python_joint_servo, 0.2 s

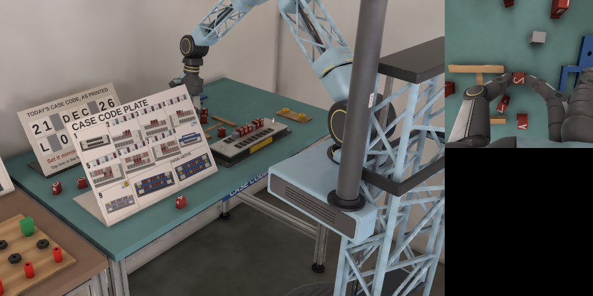R joints 12 46 17 90 0 47 -4, 797 56 34, -2 21 -98, 100 8 0, 21, tips 0 -24 176, 30 121 160, 0 20 178, -30 120 161. Torso joints 447. Base. Camera -608 1047 830, 67 -56 -48, -64 -77 0
arm.servo_j([0.207, 0.797, 0.303, 1.563, -0.007, 0.819, -0.071])
arm.gripper.move(0.021)
arm.move_thumb(0.000, -0.024, 0.176)
arm.move_index(0.030, 0.121, 0.160)
arm.move_middle(0.000, 0.020, 0.178)
arm.move_ring(-0.030, 0.120, 0.161)
torso.move(0.447)
base.move(0.000, 0.000, 0.000)

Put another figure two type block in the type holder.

arm.gripper.move(0.004)
arm.move_thumb(0.000, -0.013, 0.172)
arm.move_index(0.030, 0.116, 0.164)
arm.move_middle(0.000, 0.002, 0.171)
arm.move_ring(-0.030, 0.116, 0.164)
